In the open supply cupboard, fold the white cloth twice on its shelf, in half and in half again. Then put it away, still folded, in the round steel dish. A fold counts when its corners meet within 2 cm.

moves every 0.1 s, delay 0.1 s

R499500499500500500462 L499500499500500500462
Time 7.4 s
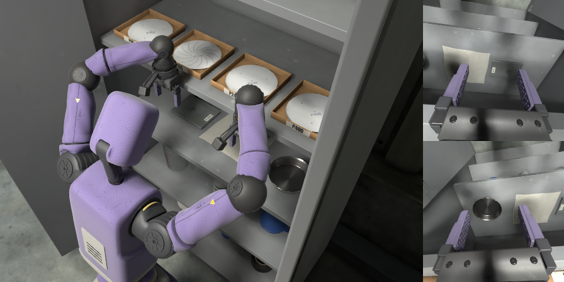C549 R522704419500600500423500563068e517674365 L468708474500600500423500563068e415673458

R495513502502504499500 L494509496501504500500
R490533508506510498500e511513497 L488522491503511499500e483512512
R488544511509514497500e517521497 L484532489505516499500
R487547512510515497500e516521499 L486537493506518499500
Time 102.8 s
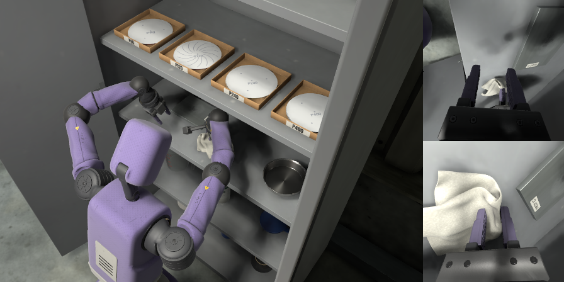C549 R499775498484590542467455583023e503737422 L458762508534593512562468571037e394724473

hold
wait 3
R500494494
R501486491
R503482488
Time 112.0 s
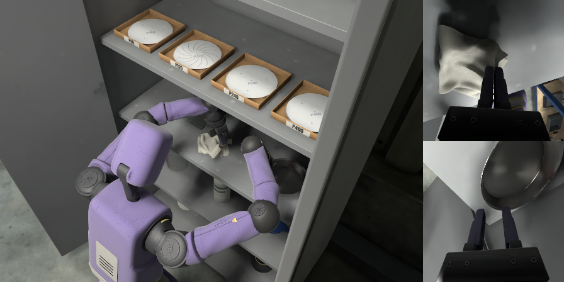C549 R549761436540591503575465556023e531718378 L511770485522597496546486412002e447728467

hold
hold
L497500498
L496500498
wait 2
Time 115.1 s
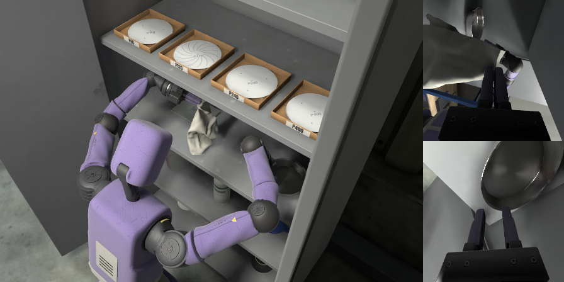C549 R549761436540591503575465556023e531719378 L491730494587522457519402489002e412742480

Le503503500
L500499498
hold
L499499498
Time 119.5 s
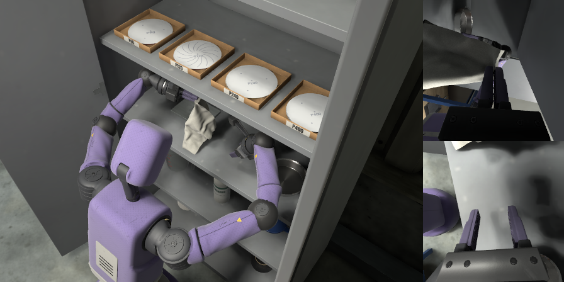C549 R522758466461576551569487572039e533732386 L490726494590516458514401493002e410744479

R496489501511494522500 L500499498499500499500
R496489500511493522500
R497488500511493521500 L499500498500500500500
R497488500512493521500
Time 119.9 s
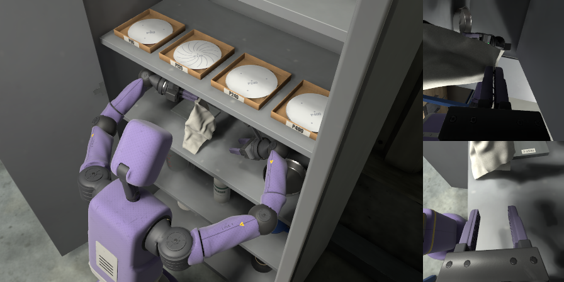C549 R520753467433549556563497578039e534741388 L490726494590515458514401494002e410744479

R498488499512494519500 L499499498
R498493498507497512500
hold
hold
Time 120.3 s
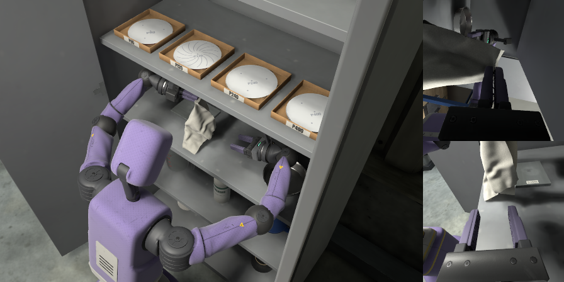C549 R520749468420521556557500582039e532747391 L490726494590515458514401494002e410744479

hold
hold
hold
R498499498
R498499497
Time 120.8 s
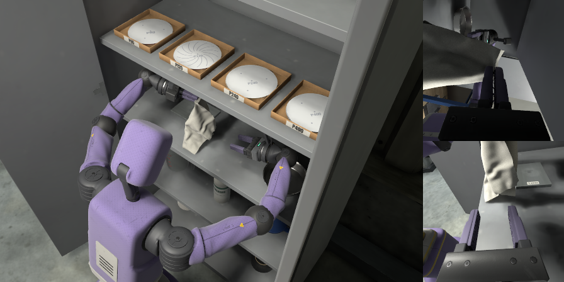C549 R520749468419521555557501582039e532747391 L490726494590515458514401494002e410744479

hold
hold
hold
R504507497495501491490 L497500499
R511515496489502482500 L495500501
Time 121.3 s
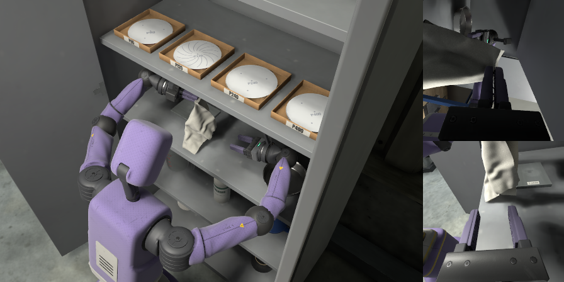C549 R520749468420521555557501582039e532747391 L490726494590515458514401494002e410744479

R514516495487504479500 L495500501500501500500
R514515494487504479500 L495500501
R515514492488504479500 L495500501
R515511491488505478500 L494501501
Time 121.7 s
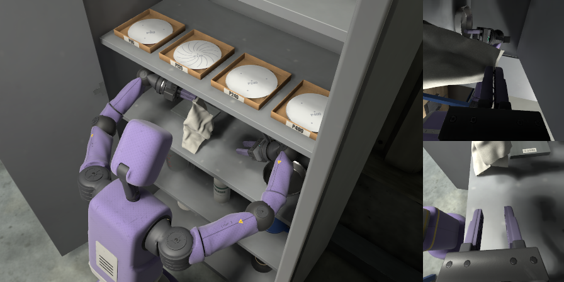C549 R526756466433553552560499580029e532741391 L488726495589515457514401494002e410744479

R516507489489505478500e498481499 L494500500500501500500
R516504487490505478500 L495500500
R517503486490506478500 L495501501
R518503485490508478500 L495501501
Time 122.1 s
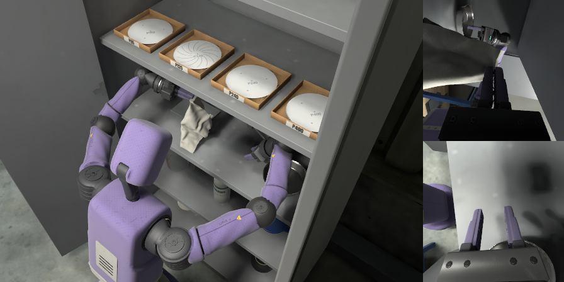C549 R534760462459580545565491576029e532733389 L486727496589516457514401493002e409744479

R518502484491509478500 L495500501500501500500
R519501484492509478500 L494500501
R520501483492509478500 L494500501
R521501481492510479500 L495500501
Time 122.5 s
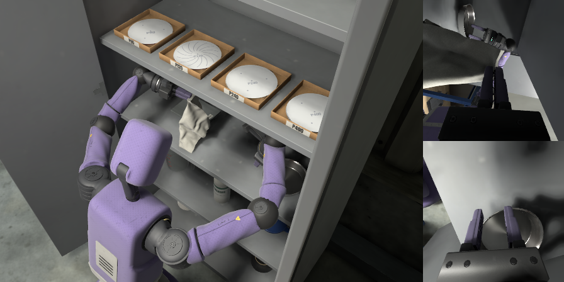C549 R542761456494593535569479569029e532727384 L484727498588516456514401493002e409744479

R522500480493510479500 L495500501500501500500
R522500481493509480500 L496502499
R513500488495506488500 L504508494502501504500
R504499495 L513515489504502507500
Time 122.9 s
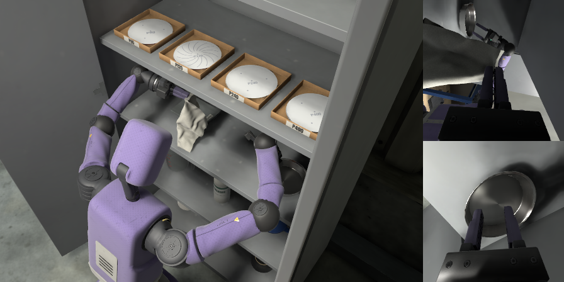C549 R552762448528593523570464562029e532723381 L482728498588516455514401493002e408744479

L518516486505502508500
L520515485504502508500
L520514485504502507500
L520513485504502506500
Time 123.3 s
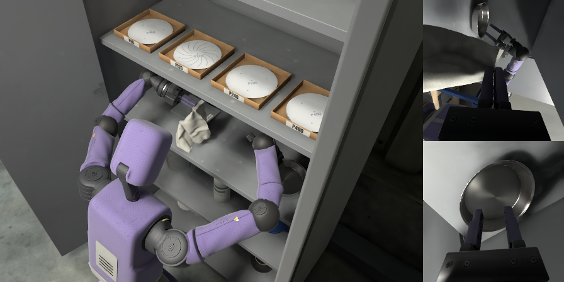C549 R554762447532593520570463561029e532723381 L489735494584528454525404487002e412745479

L520511484503502505500
L521509484503501504500
L522508484503501504500
L520507485502501504500
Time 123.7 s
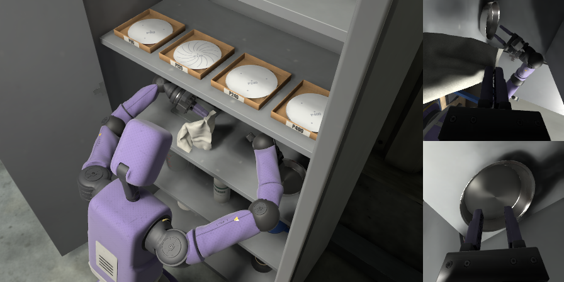C549 R553762447532593520570463561029e532723381 L499740487580537453532407481002e418745479

L511504491
L502501496501500500500
R498499499
hold
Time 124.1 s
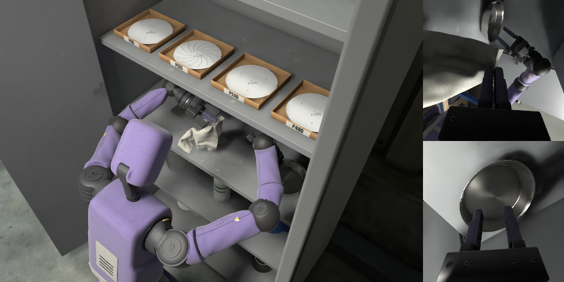C549 R554762447532593520570463561029e532723381 L505743483578541453535409478002e423745479

L499499499
hold
R499500499
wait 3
L507508493501500503500
L515516488503500505500
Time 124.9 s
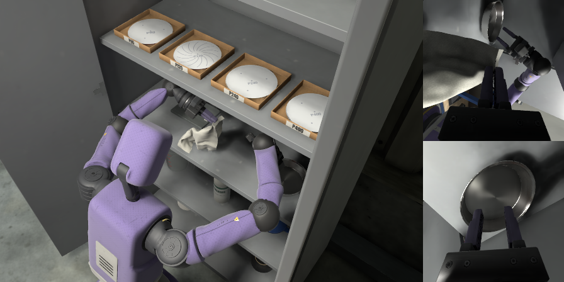C549 R553762447532593520570463561029e532723381 L505742484578541453535409478002e423745479

R500500499 L518519487504501506500
L518519487503501507500
L517519487504500507500
L516519487505500507500
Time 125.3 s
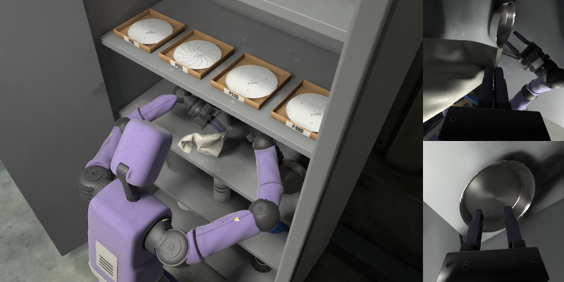C549 R554762447532593520570463561029e532723381 L513751479573550454543413474002e429745477

L516519487504501507500
L516520488504501507500
L515520489505500507500
L513519489505500507500
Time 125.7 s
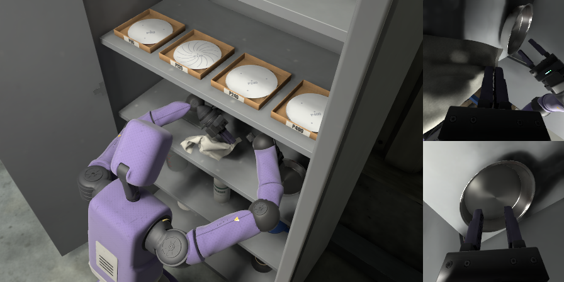C549 R554762447532593520570463561029e532723381 L521760473567561457552421468002e438746475

L512519490505501506500
L512519490505501506500e522497488
L512517490504500506500
L511515491503499506500
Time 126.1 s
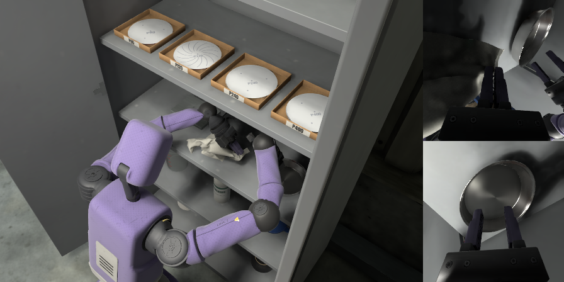C549 R554762447532593520570463561029e532723381 L527769469559570461559429462002e446745470

L509514492502499505500
L507512493502500504500
L503507495
hold
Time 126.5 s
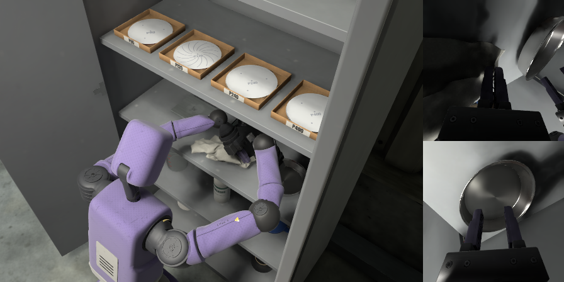C549 R554762447532593520570463561029e532723381 L533776466554576463564435459002e454745465

hold
hold
R498499499500500499492 L497499498500500500516
L497498498
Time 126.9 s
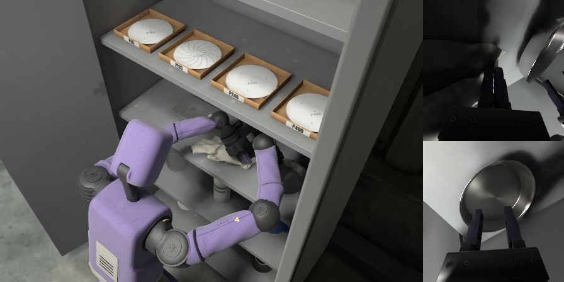C549 R554762447532593520570463561029e532723381 L533776466554576464565435459002e454745464

R499499499500500500500
L496497499
L494493501
L491489503
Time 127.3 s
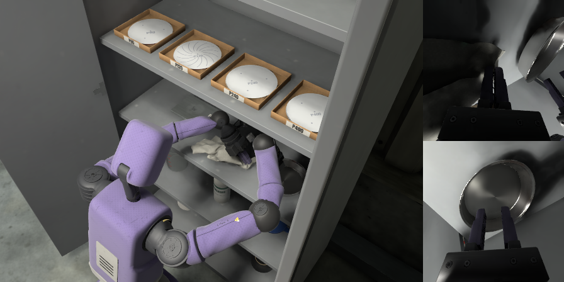C549 R554762447532593520570462561021e532723381 L533776466553576464565436459005e454744464

L489487503
R497499500 L488487505501498501500
R494499504500499502500 L482487512502490505500
R490499508499498504500 L476487519503481509500
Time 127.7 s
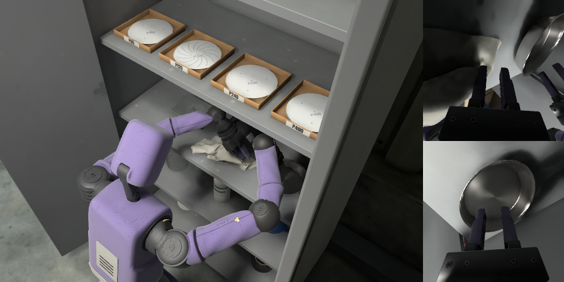C549 R554762447532593520570462561021e532723381 L530771468553577465566436460018e451742467

R487500509499498505500 L475488520503476510500
R487500509499498505500 L478491519502475510500e488484506
R489499509499498505500 L481494516501475510500
R489499510499497505500 L483496515500475510500
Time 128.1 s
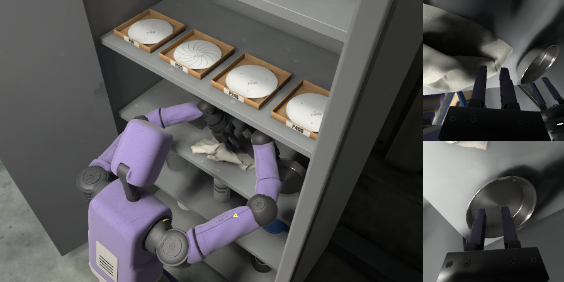C549 R549762451525595520570468564021e531723386 L521766477550585486584448483018e443736472

R488500510499497505500 L485498514498475510500
R488502509498497505500 L486499512497475509500
R489502509498497505500 L487500511496475508500
R490503509499497504500 L489500510495475507500
